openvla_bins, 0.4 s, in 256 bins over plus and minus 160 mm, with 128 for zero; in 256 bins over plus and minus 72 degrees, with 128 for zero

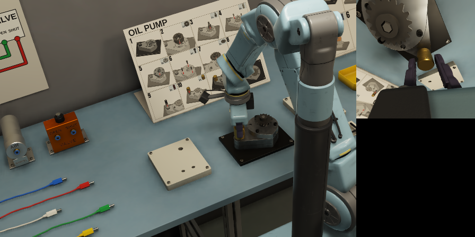R 170 15 1406, 12 78 61, -4 62 -78, 36. Camera 972, -12 -78 -61

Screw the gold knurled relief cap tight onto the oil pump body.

118 132 125 117 57 72 128
